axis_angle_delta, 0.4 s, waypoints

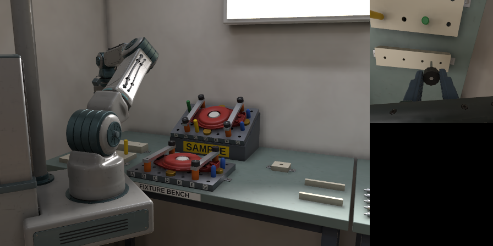R 257 602 158, 1 1 -100, -75 66 0, 27. Base. Camera -141 -925 455, 44 87 -22, 89 -45 0

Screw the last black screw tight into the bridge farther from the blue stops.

position: 0.7 -10.6 1.4; rotation: -0.02 0.00 1.00 42.9; gripper: 0.1
base: 0.0 0.0 0.0
